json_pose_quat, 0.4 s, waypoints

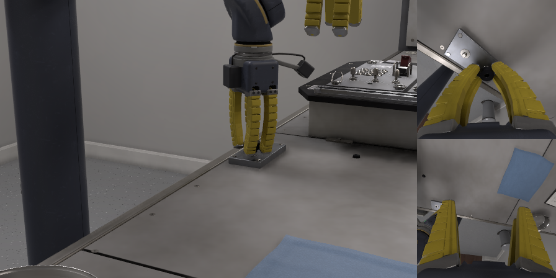R 591 -529 1030, 0 -1 -100, -20 -98 0, 110. L 478 -278 805, 0 -2 -100, 47 -88 2, 23. Camera 540 -1278 1103, -13 95 -27, 99 13 0
{"right": {"position": [0.591, -0.529, 1.030], "rotation": [0.003, 0.995, -0.100, 0.000], "gripper": 0.110}, "left": {"position": [0.478, -0.278, 0.805], "rotation": [0.011, 0.971, 0.240, -0.001], "gripper": 0.023}}

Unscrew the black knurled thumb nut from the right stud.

{"left": {"position": [0.478, -0.278, 0.804], "rotation": [0.009, 0.980, -0.201, 0.005], "gripper": 0.022}}
